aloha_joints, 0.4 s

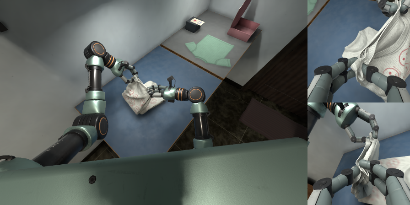R joints -6 -5 116 58 -74 56, 477 -24 960, 43 84 -33, 72 -54 -44, 0, tips 0 -5 142, 12 9 145, -12 11 146. L joints 36 -5 76 35 -106 -10, 587 52 944, 0 -62 -78, -91 33 -26, 0, tips 0 9 143, 12 -8 145, -12 -9 145. Torso joints 732. Base. Camera 119 -7 1476, 49 -5 -87, -11 -99 0
[0.627, -0.095, 1.324, 0.619, -1.854, -0.174, 0.00, 0.000, 0.009, 0.143, 0.012, -0.008, 0.145, -0.012, -0.009, 0.145, -0.103, -0.080, 2.018, 1.009, -1.300, 0.970, 0.00, 0.000, -0.005, 0.142, 0.012, 0.009, 0.145, -0.012, 0.011, 0.146, 0.732, 0.000, 0.000, 0.000]

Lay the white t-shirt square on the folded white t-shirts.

[0.691, -0.129, 1.201, 0.525, -1.880, -0.108, 0.00, 0.000, -0.011, 0.132, 0.012, 0.007, 0.138, -0.012, 0.007, 0.137, -0.111, -0.029, 1.951, 1.119, -1.230, 1.036, 0.00, 0.000, 0.011, 0.133, 0.012, -0.007, 0.137, -0.012, -0.007, 0.137, 0.732, 0.000, 0.000, 0.000]
